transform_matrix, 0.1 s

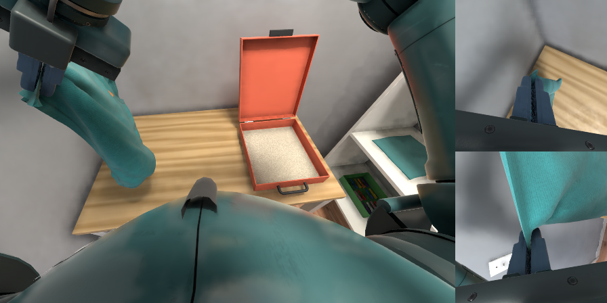R 315 198 436, 8 76 -64, 23 -64 -73, 3. L 602 298 496, 37 45 -81, 28 -89 -36, 3. Base. Camera 103 -10 534, 60 -8 -80, -13 -99 0
right matrix: 0.971 0.226 0.077 0.315 0.089 -0.641 0.762 0.198 0.222 -0.733 -0.643 0.436; gripper: 0.003
left matrix: 0.888 0.280 0.366 0.602 0.094 -0.888 0.450 0.298 0.451 -0.365 -0.815 0.496; gripper: 0.003
base: 0.000 0.000 0.000

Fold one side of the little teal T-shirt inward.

right matrix: 0.979 0.183 0.091 0.311 0.053 -0.659 0.750 0.200 0.197 -0.729 -0.655 0.413; gripper: 0.005
left matrix: 0.902 0.223 0.369 0.605 0.060 -0.913 0.404 0.282 0.427 -0.342 -0.837 0.474; gripper: 0.000
